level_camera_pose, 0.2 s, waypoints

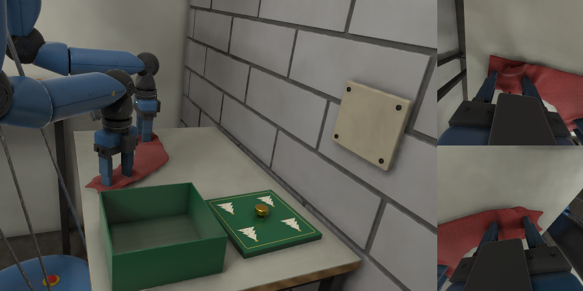R -202 420 760, 1 100 0, -51 0 -86, 55. L -194 420 1048, 0 100 0, 45 0 -89, 56. Base. Camera 437, 4 38 92, 99 -12 0
R449605440501600500449500414055 L452605512500600500545500411056 B500500500

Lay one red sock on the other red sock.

R449605440501600500449500414056
